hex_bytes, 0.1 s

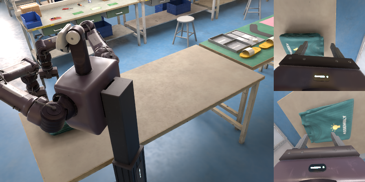R -625 869 1340, -5 100 -1, 96 5 27, 80. L -630 870 1118, 0 100 0, -95 0 -32, 80. Base. Camera 1147, -4 58 81, 100 8 0

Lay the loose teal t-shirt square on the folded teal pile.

7898C17A87FD7FA85C44D88683B7B08007FE82D456800800800
